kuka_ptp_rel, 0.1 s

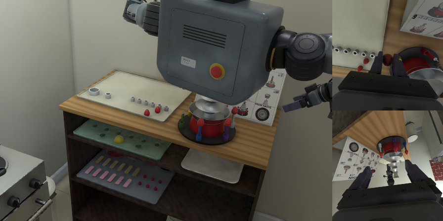R joints -53 116 19 126 -9 21 60, 376 -182 269, 7 76 -64, -100 9 0, 94. L joints 75 58 -96 94 -72 -10 -43, 462 366 137, 1 0 -100, 20 -98 0, 28. Torso joints 608. Base. Camera -896 -429 861, 73 48 -49, 58 -81 7

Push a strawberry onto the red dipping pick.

R: PTP_REL {A1 0.59, A2 -0.17, A3 -0.12, A4 0.21, A5 -0.31, A6 0.11, A7 0.17}
L: PTP_REL {A1 0.92, A2 -2.70, A3 -0.56, A4 -0.73, A5 -0.51, A6 0.26, A7 1.88}
L: GRIP(23.0)
SET_torso({t1 -2.4})
